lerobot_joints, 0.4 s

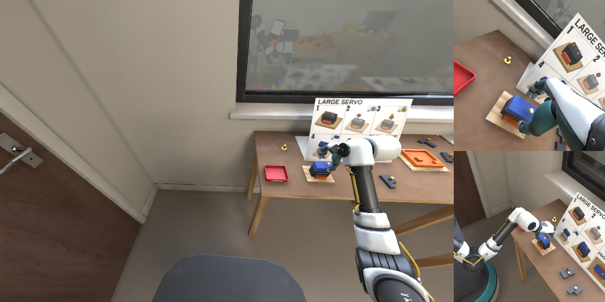R joints 27 32 101 32 -86 5, 544 -390 89, -1 0 -100, 100 2 -1, 60, tips 15 11 124, 24 84 125, 6 86 125, -10 40 66, -21 39 59. Torso joints 300. Base. Camera 108 1 600, 68 6 -73, 7 -100 -1
{"j1.pos": 27.1, "j2.pos": 32.1, "j3.pos": 101.0, "j4.pos": 31.8, "j5.pos": -85.9, "j6.pos": 4.6, "grip.pos": 62, "thumb_x.pos": 15.2, "thumb_y.pos": 10.6, "thumb_z.pos": 124.4, "index_x.pos": 23.6, "index_y.pos": 84.3, "index_z.pos": 125.4, "middle_x.pos": 6.2, "middle_y.pos": 86.3, "middle_z.pos": 125.4, "ring_x.pos": -9.8, "ring_y.pos": 40.1, "ring_z.pos": 65.8, "little_x.pos": -21.4, "little_y.pos": 39.0, "little_z.pos": 59.3, "t1.pos": 300.5, "forward.pos": 0.0, "left.pos": 0.0, "turn_left.pos": 0.0}

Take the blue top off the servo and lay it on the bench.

{"j1.pos": 25.7, "j2.pos": 31.0, "j3.pos": 99.9, "j4.pos": 30.5, "j5.pos": -83.5, "j6.pos": 3.9, "grip.pos": 63, "thumb_x.pos": 15.2, "thumb_y.pos": 9.0, "thumb_z.pos": 124.4, "index_x.pos": 23.6, "index_y.pos": 84.8, "index_z.pos": 125.4, "middle_x.pos": 6.2, "middle_y.pos": 84.3, "middle_z.pos": 125.3, "ring_x.pos": -9.9, "ring_y.pos": 39.7, "ring_z.pos": 66.2, "little_x.pos": -21.5, "little_y.pos": 39.3, "little_z.pos": 59.4, "t1.pos": 300.5, "forward.pos": 0.0, "left.pos": 0.2, "turn_left.pos": 0.0}
